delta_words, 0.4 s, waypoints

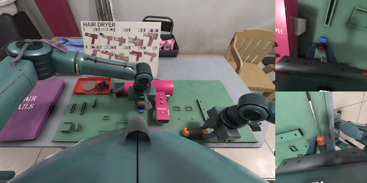R 279 482 166, -18 98 0, -1 0 -100, 27. L 18 483 295, 0 100 0, -100 0 1, 32. Base. Head 0 52. Camera 509, 0 78 62, 100 0 0

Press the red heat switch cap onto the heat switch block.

R down 1 tipaway 0 close 26 L right 0 tipaway 0 close 32
